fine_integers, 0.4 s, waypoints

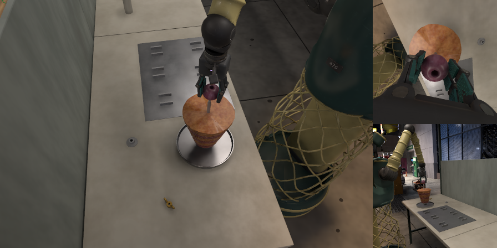R 589 -134 337, 0 0 -100, 62 -79 0, 53. Base. Camera 939 328 966, -28 -50 -82, -87 49 0
58891,-13400,33667,-29671,-10271,-49,5291,0,0,0

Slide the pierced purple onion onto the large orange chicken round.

58985,-13336,32619,-29671,-10271,-54,3981,4,1,1
